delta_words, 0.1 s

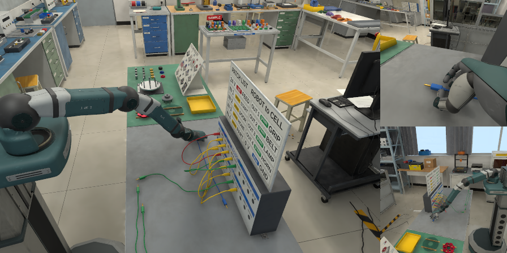R 50 884 1104, -4 82 57, 100 0 6, 11, tips 17 29 106, 17 65 108, 6 44 74. Base. Camera 889, 1 58 81, 100 -1 0

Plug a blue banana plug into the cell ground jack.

R down 11 away 10 tipaway 0 open 1t500500500i500500500m500500501 B500500500
